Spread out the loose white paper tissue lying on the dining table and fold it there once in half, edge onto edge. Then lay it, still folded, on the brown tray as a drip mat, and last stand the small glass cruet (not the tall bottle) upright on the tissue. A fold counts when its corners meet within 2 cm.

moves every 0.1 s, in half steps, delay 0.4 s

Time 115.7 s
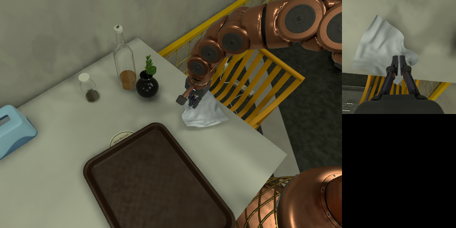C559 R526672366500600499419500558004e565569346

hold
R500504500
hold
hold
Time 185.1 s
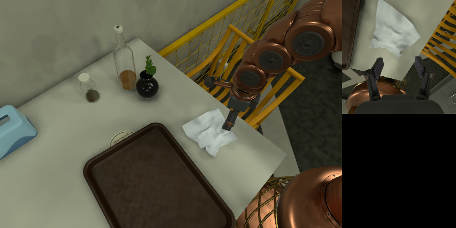C559 R551651341500600500535500594073e584542321

R486518499500464500500
R486520499500464500500
R486520499500464500500
R486522499500464500500
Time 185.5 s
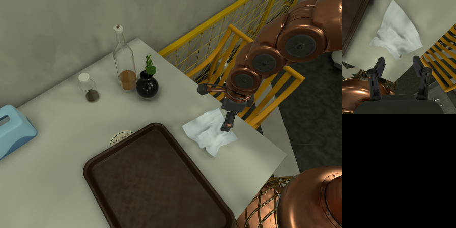C559 R547653341500600500511500599070e582544324

R488524499500464503500
R490524500500466503500
R491526499500466500500
R492528497500464500500
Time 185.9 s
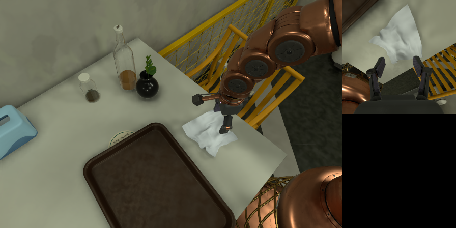C559 R544657341501600500484500599070e579548327

R495530496502464501500
R497532498502470501500
R498534496500478500500
R498540496
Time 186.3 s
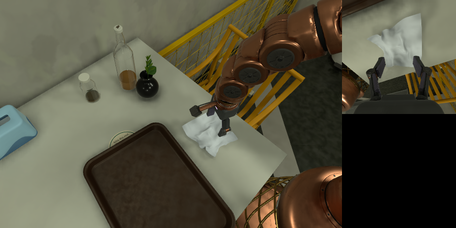C559 R542663340500600500460500591070e577552329

R498544496499496502500
R498540499
R500532500
R501522498
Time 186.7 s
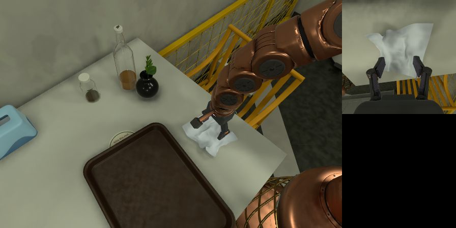C559 R541670340500600500440500580070e574557331

R501512498
R501506498
R500506500
hold
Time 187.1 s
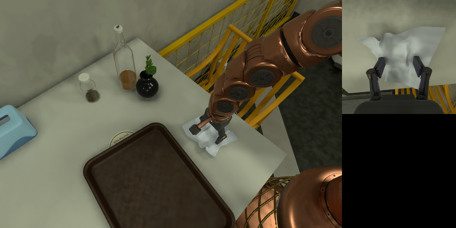C559 R540678339500600500439500579070e570563333

hold
hold
hold
hold
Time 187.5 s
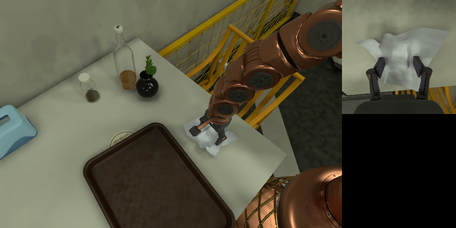C559 R541679339500600500439500579070e569563333

hold
hold
hold
hold
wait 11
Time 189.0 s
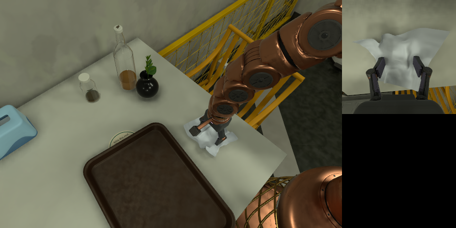C559 R541679339500600500439500579070e569563333

hold
hold
hold
hold
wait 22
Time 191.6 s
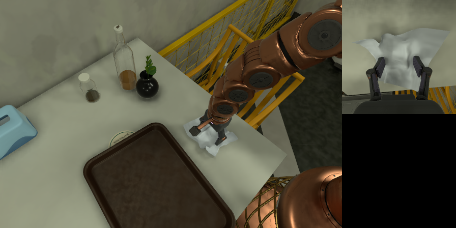C559 R541679339500600500439500579070e569563333

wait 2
R500510500500500500518
R500512500
R500514500
R499512502
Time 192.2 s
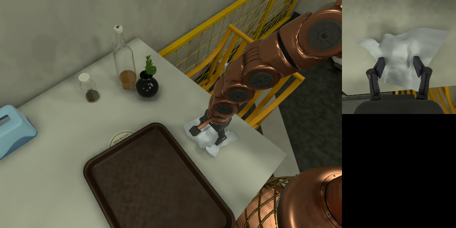C559 R541679339500600500439500579070e569563333

R499508502
hold
hold
hold
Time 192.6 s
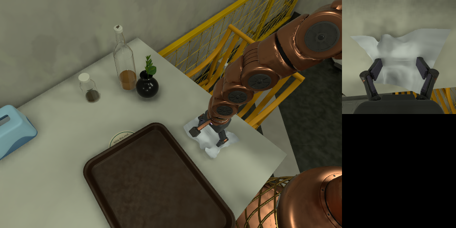C559 R541681339500600500439500579088e569564333

hold
hold
hold
hold
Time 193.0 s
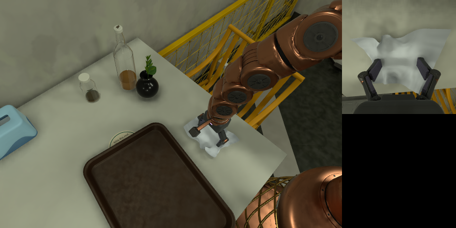C559 R541681339500600500439500579088e569565334

hold
hold
hold
hold
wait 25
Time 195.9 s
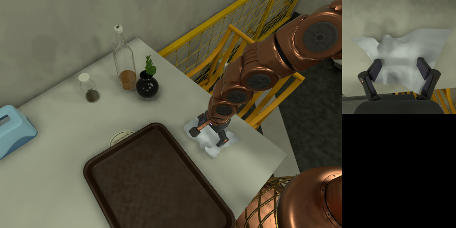C559 R541681339500600500439500579088e569565334

hold
hold
hold
hold
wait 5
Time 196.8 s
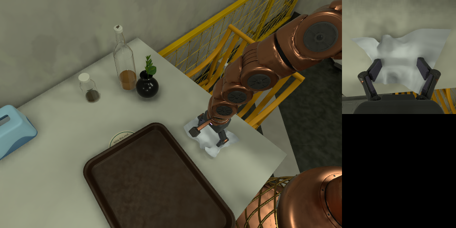C559 R541681339500600500439500579088e569565334

hold
hold
hold
hold
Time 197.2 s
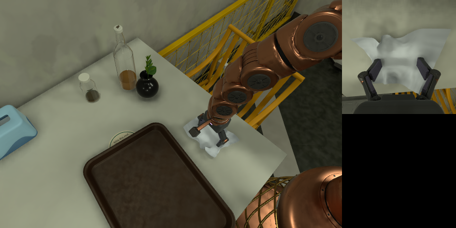C559 R541681339500600500439500579088e569565334

hold
hold
hold
hold
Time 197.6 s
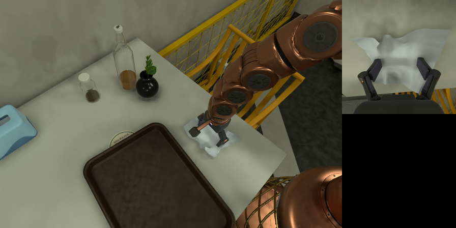C559 R541681339500600500439500579088e569565334

hold
R500500500
R500494500
R500482500500500500497
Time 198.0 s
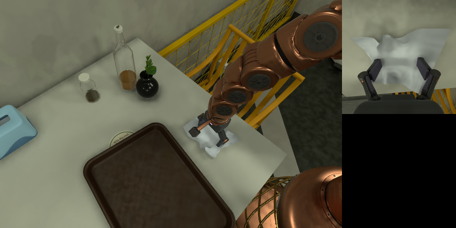C559 R541681339500600500439500579088e569565334

R500468500500500500490
R500460500
R500458500500500500506
R500460503
